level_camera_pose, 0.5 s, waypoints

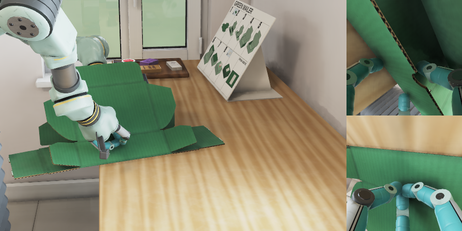R -140 531 1280, 33 68 66, -92 7 40, 0, tips 0 -11 148, 5 1 144, -8 2 147. L -179 538 1390, 21 73 -65, 26 -69 -68, 56, tips 0 28 148, 33 -23 150, -36 -21 146. Base. Camera 1355, 0 34 94, 100 0 0
R465633570533568566408507540000t500500500i500500500m500500500 L455634598521573435526431432056t500500500i500500500m500500500 B500500500

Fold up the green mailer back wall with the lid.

R467629565535561571412495547006t500502500i503504502m496508500 L455635597520574436526433430053t500500499i497505500
